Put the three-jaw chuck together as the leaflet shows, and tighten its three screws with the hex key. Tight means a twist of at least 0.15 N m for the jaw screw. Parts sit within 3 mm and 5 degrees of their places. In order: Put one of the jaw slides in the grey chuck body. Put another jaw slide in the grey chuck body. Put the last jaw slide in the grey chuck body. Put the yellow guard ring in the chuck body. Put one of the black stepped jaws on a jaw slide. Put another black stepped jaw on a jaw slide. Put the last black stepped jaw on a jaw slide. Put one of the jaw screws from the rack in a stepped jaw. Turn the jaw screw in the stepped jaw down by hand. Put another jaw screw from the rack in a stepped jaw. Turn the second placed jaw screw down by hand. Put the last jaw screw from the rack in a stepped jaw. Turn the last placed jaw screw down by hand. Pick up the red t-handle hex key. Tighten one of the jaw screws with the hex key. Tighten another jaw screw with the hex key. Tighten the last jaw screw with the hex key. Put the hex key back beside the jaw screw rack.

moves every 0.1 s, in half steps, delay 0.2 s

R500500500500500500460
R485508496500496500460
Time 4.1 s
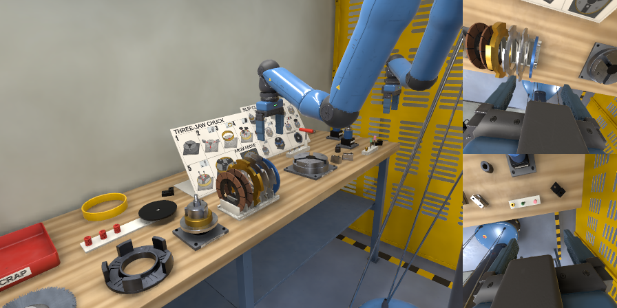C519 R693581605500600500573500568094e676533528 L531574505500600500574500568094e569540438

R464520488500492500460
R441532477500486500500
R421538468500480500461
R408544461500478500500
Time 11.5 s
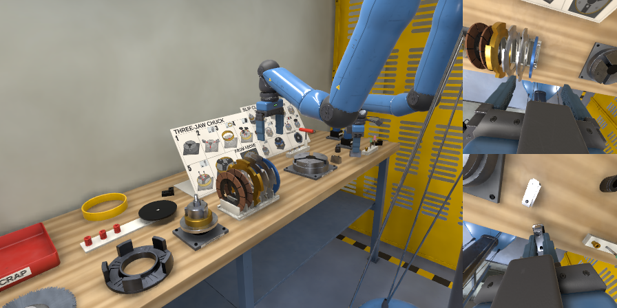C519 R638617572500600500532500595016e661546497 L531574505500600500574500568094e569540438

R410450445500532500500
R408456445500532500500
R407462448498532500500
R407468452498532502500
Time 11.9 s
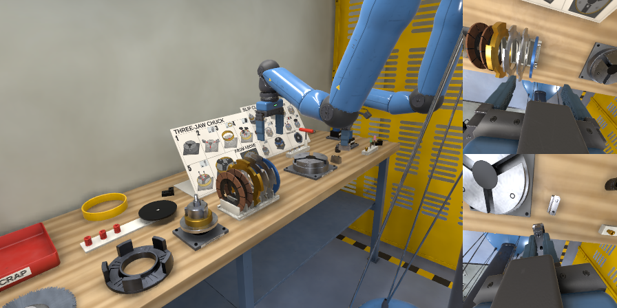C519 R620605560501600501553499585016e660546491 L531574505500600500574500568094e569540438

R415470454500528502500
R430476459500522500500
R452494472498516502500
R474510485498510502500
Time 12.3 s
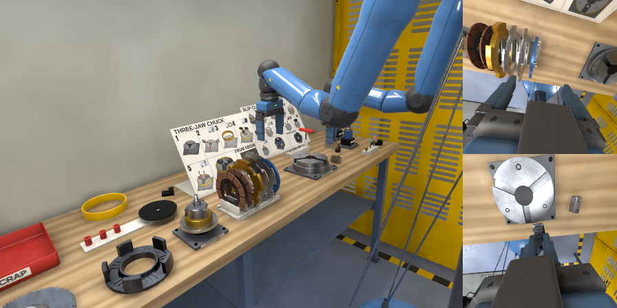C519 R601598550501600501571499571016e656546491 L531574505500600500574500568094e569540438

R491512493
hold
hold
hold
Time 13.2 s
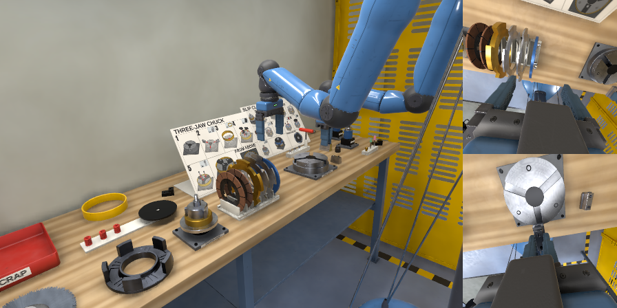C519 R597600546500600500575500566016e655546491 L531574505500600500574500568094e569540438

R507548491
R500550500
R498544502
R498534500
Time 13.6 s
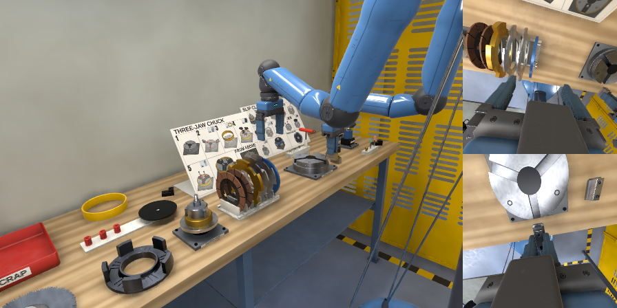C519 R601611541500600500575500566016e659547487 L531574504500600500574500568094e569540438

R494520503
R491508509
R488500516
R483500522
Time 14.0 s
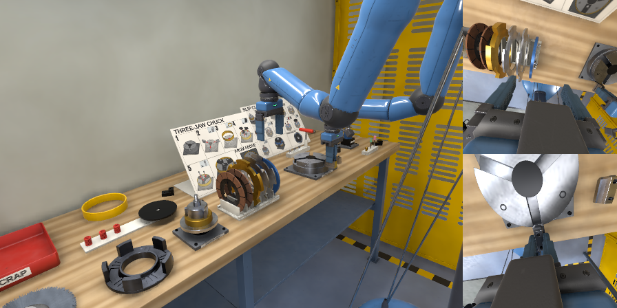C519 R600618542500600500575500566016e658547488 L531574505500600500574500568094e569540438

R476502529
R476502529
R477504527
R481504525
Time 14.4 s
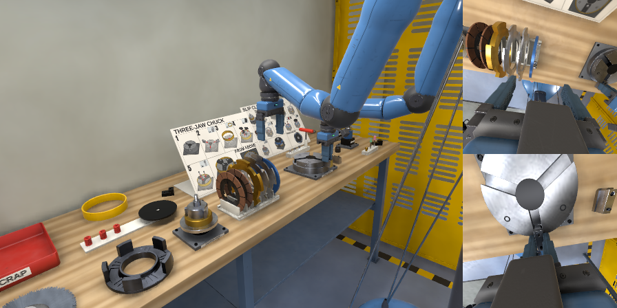C519 R596618547500600500575500566016e653546492 L531574504500600500574500568094e569540438

R485502522
R488502518
hold
R495502511
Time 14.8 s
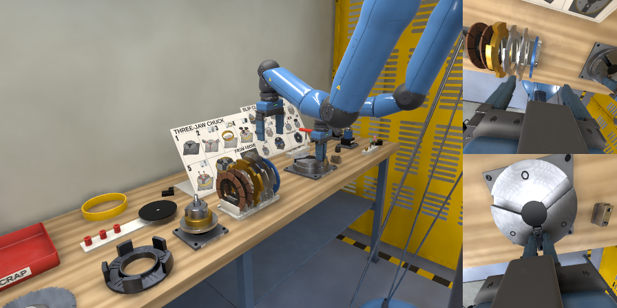C519 R592618552500600500575500566016e648544497 L531574504500600500574500568094e569540438

hold
hold
R497502508502500502528
R499502506
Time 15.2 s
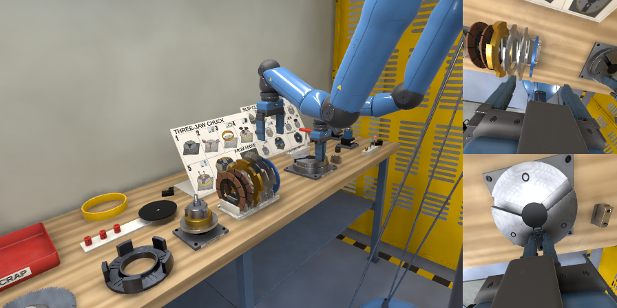C519 R592617552500600499575500566016e647543498 L531574504500600500574500568094e569540438

hold
hold
hold
R501500496
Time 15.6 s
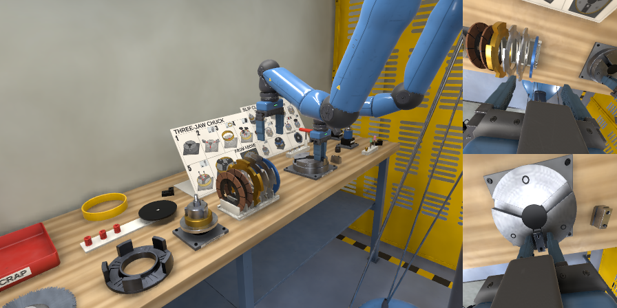C519 R591618553500600500575500566037e647544498 L531574505500600500574500568094e569540438

hold
hold
hold
hold
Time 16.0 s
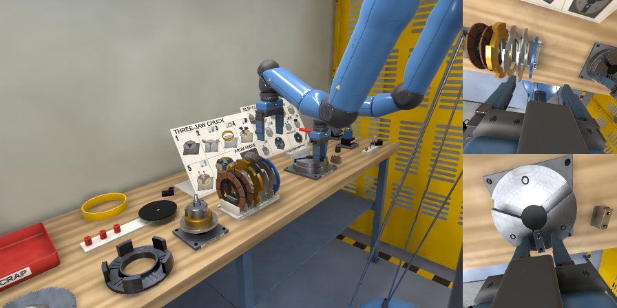C519 R591618553500600500575500566044e648544498 L531574505500600500574500568094e569540438

R500482500
R502464500
R518458516500502500500
R537460536500506498500
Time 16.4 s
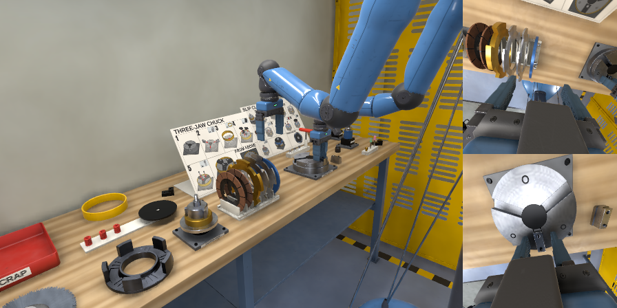C519 R591616553500600500575500566044e648544497 L531574505500600500574500568094e569540438

R555468553500508498500
R569478566500508500500
R575494567500510500500
R572510561500510500500
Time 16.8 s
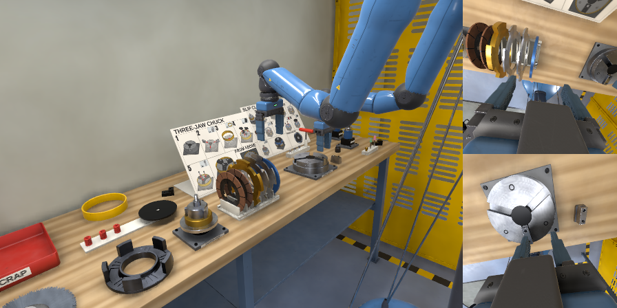C519 R599608560500600500578500563044e650544499 L531574504500600500574500568094e569540438

R563522554502508500500
R550528546502506498500
R532530528
R516528512500502500500
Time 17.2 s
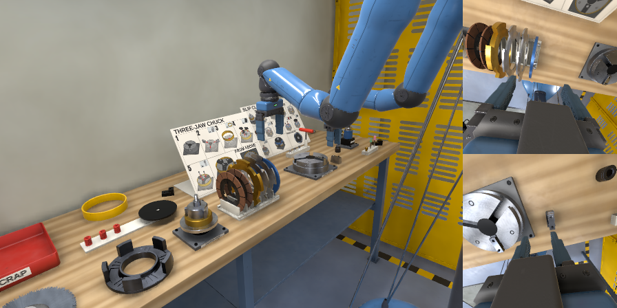C519 R615610574499600500582500558044e653543504 L531574505500600500574500568094e569540438

R504516503
R500504502
R500500500
hold
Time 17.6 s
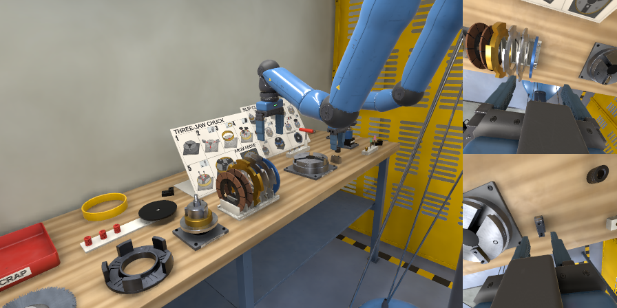C519 R619615578500600500583500556044e653542507 L531574505500600500574500568094e569540438

hold
R500518502
R502536504
R502542504
R500540502
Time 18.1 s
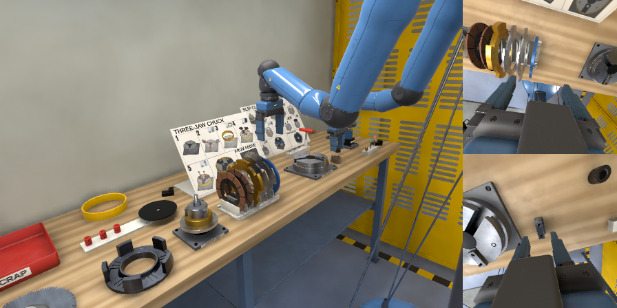C519 R619618578500600500583500556044e653542507 L531574504500600500574500568094e569540438

R500532500
R500522498
R502512498
hold
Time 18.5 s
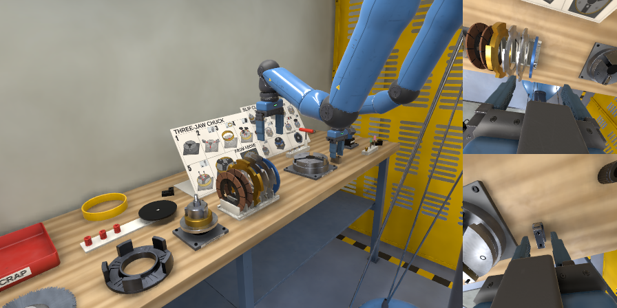C519 R619627578500600500583500556044e651541510 L531574505500600500574500568094e569540438

hold
hold
R500500498
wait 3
R500500500500500500460
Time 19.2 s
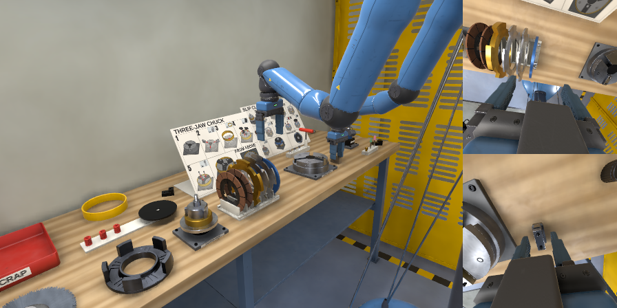C519 R619627578500600500583500556044e652541510 L531574505500600500574500568094e569540438

R500500500500500500460
R500498500500500500460
R500498500500500500462
hold
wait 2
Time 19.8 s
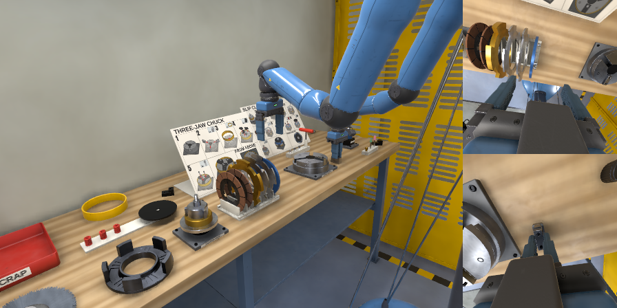C519 R619627578500600500583500556016e651541510 L531574505500600500574500568094e569540438

hold
R500476500500498500500 L514500480506500503500
R498450496500492500500 L527500458513500506500
R493430475502468500500 L536500437513500506500
R487424445500440500500 L539498424509500507500
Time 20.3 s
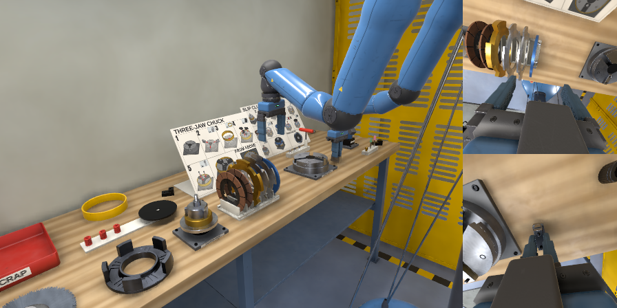C519 R619624578500600500582500557016e652541510 L533575502498600503574499568094e570541436

R480430422500420500500 L537498425507500505500
R474440409500410500500 L532500435
R471454401500406500500 L524502453502500500500
R471466403498408500500 L516502468
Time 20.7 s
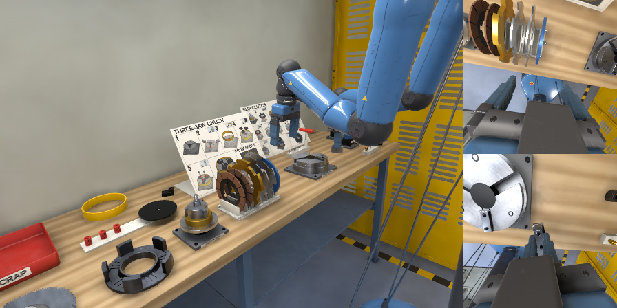C519 R616608565500600501546499589016e656545498 L541574486494599510574497568094e580546418

R475476413498418498500 L508502485
R476482426498432500500 L503500496
R481488444498448500500 L502500500
R489492461500464500500
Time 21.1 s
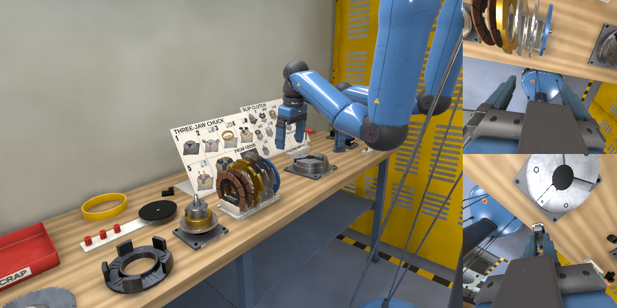C519 R610601545500600501482500598016e662547485 L544575480494599511574497568094e585547410

R495494480500482500500
hold
hold
hold
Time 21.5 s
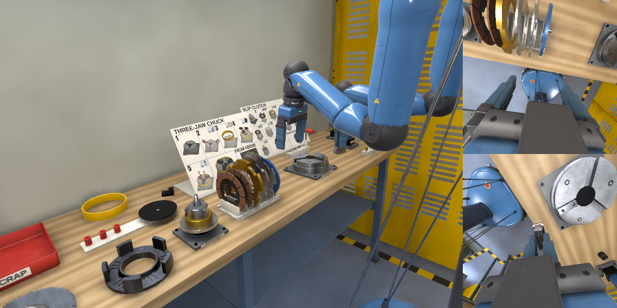C519 R608600538500600500461500592016e664547482 L544575480494599511574497568094e585547410

B500498502
B501493506
R500498500 B502485513
B503477520
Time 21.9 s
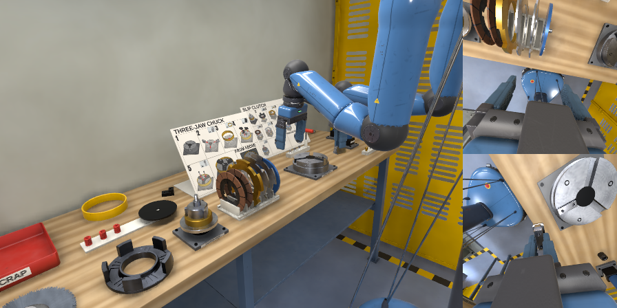C519 R608600538500600500461500592016e664547482 L544575480494599511573497568094e585547410

B505469526
B506463532
B507457537
B508452542
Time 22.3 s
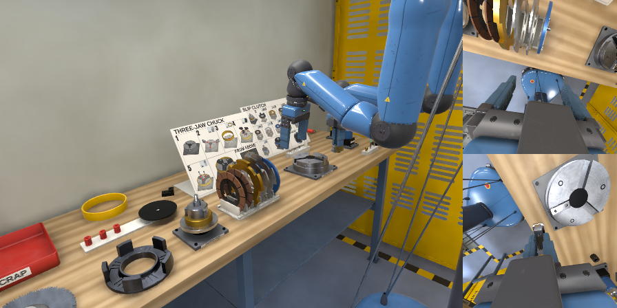C519 R607600544500600500454500589016e667547491 L548575482493599511569497573094e592547415

B509447546
B510444549
B511441552
R500500502 B511440553
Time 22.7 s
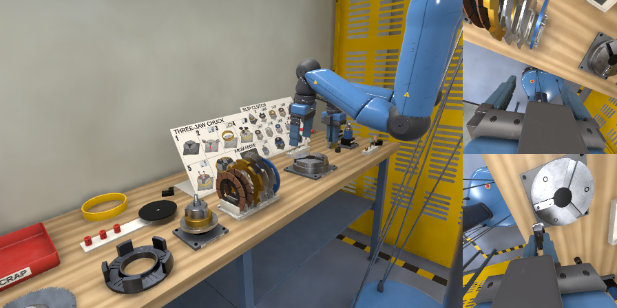C519 R605600559500600500441500581016e672547517 L556575489492599510557497582094e611547430

B511439554
B511440553
B510441552
B509444549
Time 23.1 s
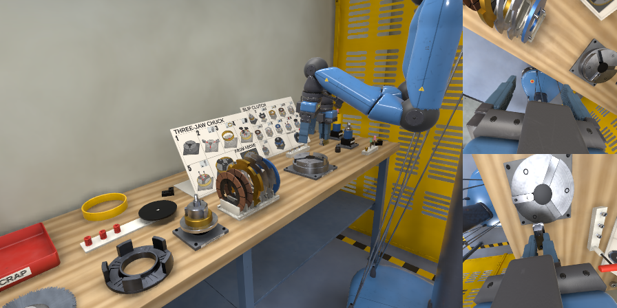C519 R600600572500600500430500572016e673547537 L562575496490599508544497590094e623547443

B509447546
B508452543
B507457538
B506463532
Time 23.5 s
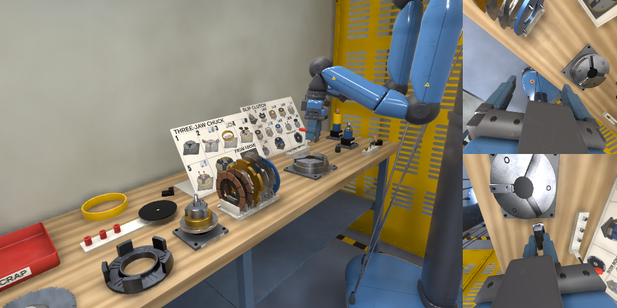C519 R594600585500600500420500560016e671547562 L568575504489599506530497595094e636547461

B505469527
B503476521
B502484514
B501493507
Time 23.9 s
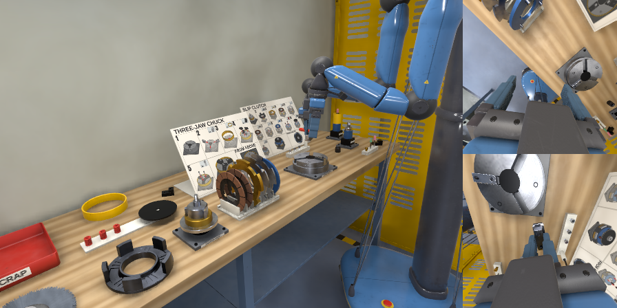C519 R589600593500600500415500552016e668547578 L570575509489599505521497598094e643547474

hold
hold
hold
hold
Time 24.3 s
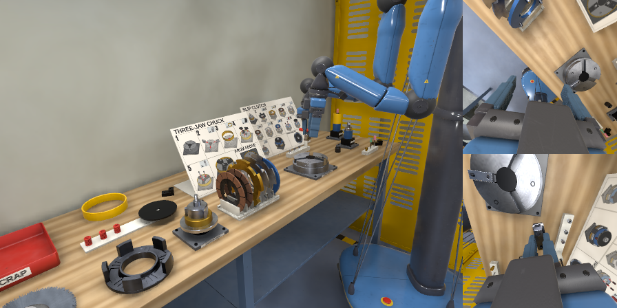C519 R588600594500600500414500551016e666547582 L571575510489599505519497598094e645547477

hold
hold
hold
hold
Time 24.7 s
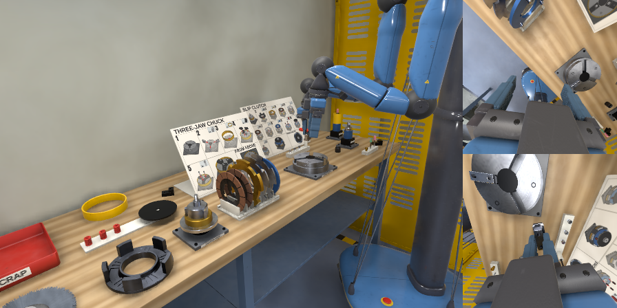C519 R588600594500600500414500551016e666547582 L571575510489599505519497598094e645547477

hold
R503488475500492500500
R506480453500482500500
R505480445500476500500
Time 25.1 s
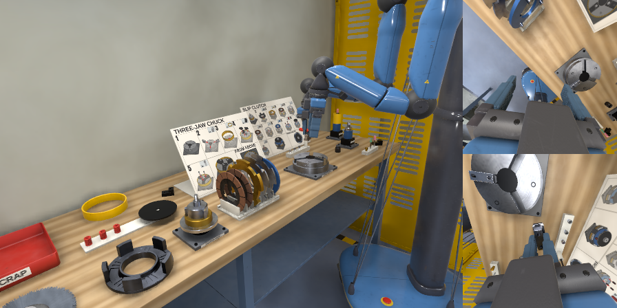C519 R588600593500600500414500550016e666547582 L571575510489599505519497598094e645547477

R503486447498476500500
R503500461498484500500
R503512477500492500500
R501512490500496500500
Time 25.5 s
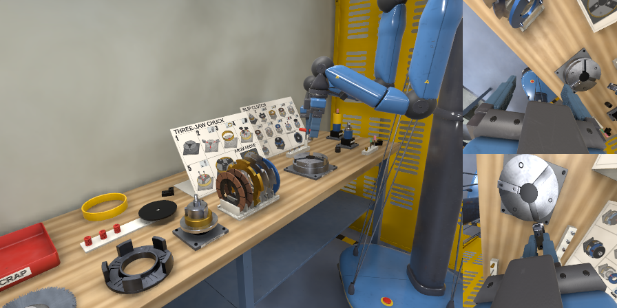C519 R589596581500600500406500535016e668547581 L571575510489599505519497598094e645547477

hold
hold
hold
hold
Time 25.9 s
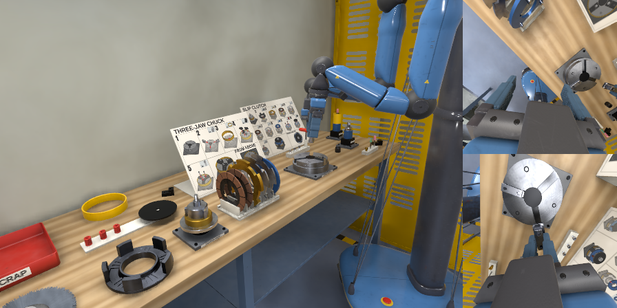C519 R589599580500600500405500533016e668547581 L571575510489599505519497598094e645547477

R510508517
R518520534
R517534534
R511542525
R506548511
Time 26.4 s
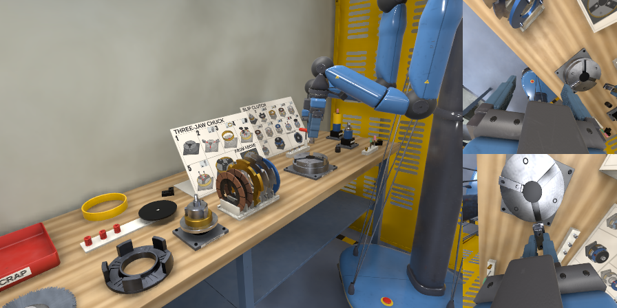C519 R591601583500600500405500533016e671547581 L571575510489599505519497598094e645547477

R500550502
R498542500
R500534498
R499522494
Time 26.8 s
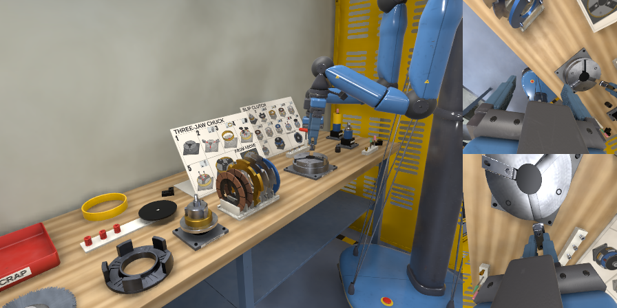C519 R592613586500600500405500533016e671547581 L571575510489599505519497598094e645547477

R498508486
R495500478
R492500473
R491502465
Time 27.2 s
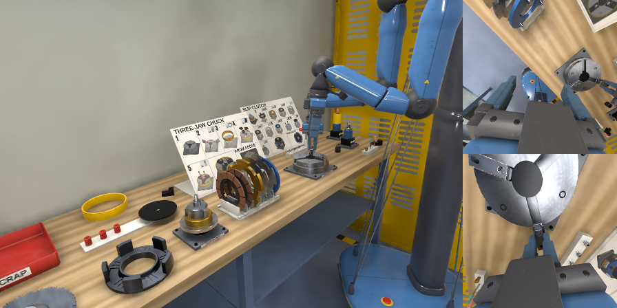C519 R592617585500600500406500533016e671547581 L571575510489599505519497598094e645547477

R491502461
R491500461
R491498465
R494500472
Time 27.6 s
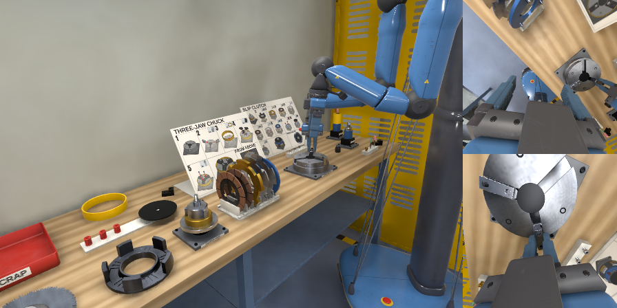C519 R589617578500600500405500533016e669547581 L571575510489599505519497598094e645547477

R495500480
R498500488
hold
hold
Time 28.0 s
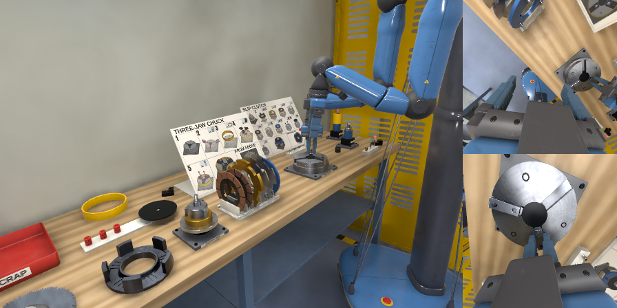C519 R587617573500600501405500533016e666547581 L571575510489599505519497598094e645547477

hold
R501500494498500500528
R503500496
hold
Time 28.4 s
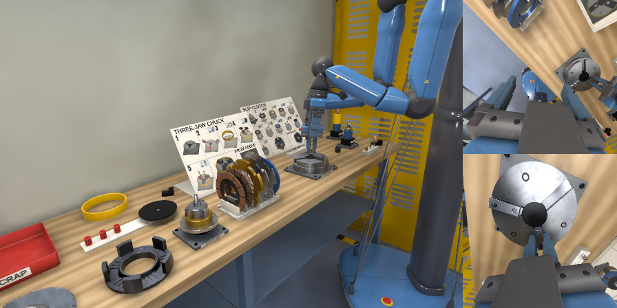C519 R587617573500600501405500533016e666547581 L571575510489599505519497598094e645547477

R502500498
hold
hold
hold
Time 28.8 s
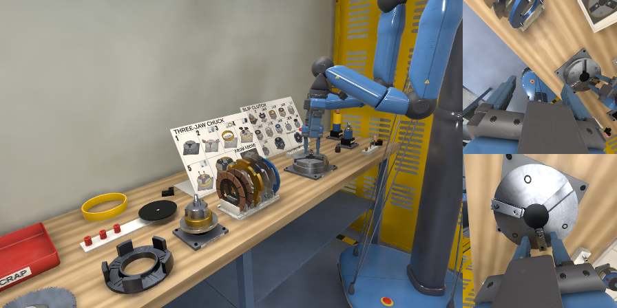C519 R587617572500600500405500532044e666547581 L571575509489599505519497598094e645547477

hold
R500498500
hold
hold
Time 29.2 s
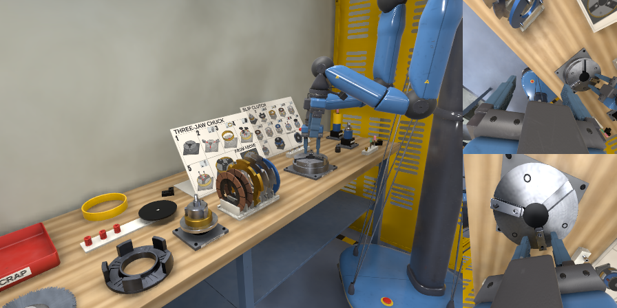C519 R588617573500600500405500532044e666547581 L571575510489599505519497598094e645547477

R500478500500500500504
R501458506500502500500
R506452533496516501500
R515454567492530499500
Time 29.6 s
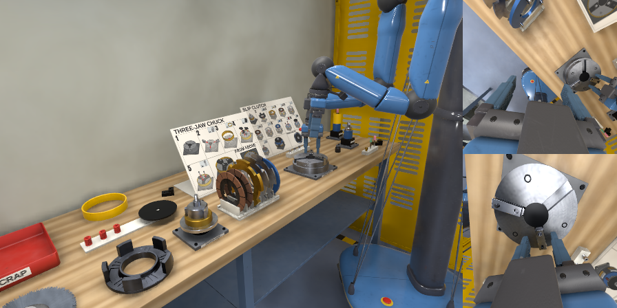C519 R587615573500600500405500533044e667547581 L571575510489599505519497598094e645547477

R523452588490538501497
R529450597490542503500
R528452605490544503500
R525454612488546504500
